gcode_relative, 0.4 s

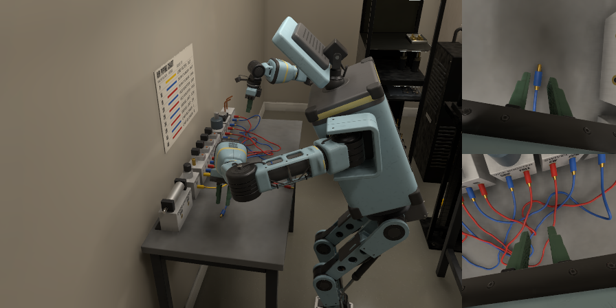R 502 -429 185, 19 0 -98, 1 -100 0, 28. L 484 197 57, 5 42 -91, 99 -14 -1, 28. Base. Camera 148 1340 916, 22 -85 -48, -97 -23 -4

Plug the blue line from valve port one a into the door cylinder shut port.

T1 G91 G1 X-2.2 Y-0.5 Z2.5 A-0.3 B0.3 C0.0 S28.4
T2 G91 G1 X0.3 Y-0.5 Z-2.4 A0.2 B0.1 C0.5 S28.5
